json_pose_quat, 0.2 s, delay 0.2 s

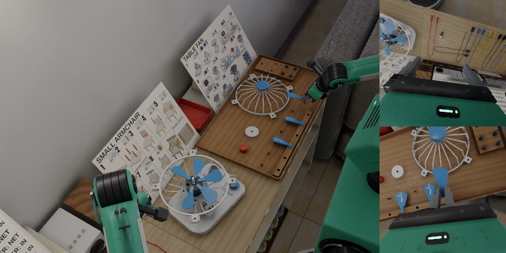R 378 -552 115, 52 -8 -85, -16 -99 0, 11. L 537 333 429, 0 0 -100, 0 100 0, 110. Base. Camera 140 598 1322, 37 -53 -76, -87 -47 -10
{"right": {"position": [0.378, -0.552, 0.115], "rotation": [0.020, 0.959, -0.075, 0.273], "gripper": 0.011}, "left": {"position": [0.537, 0.333, 0.429], "rotation": [0.001, 0.000, -1.000, 0.000], "gripper": 0.110}, "base": [0.000, 0.000, 0.000]}

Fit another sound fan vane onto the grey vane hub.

{"right": {"position": [0.419, -0.510, 0.162], "rotation": [0.009, 0.960, -0.039, 0.277], "gripper": 0.007}, "left": {"position": [0.537, 0.334, 0.429]}}
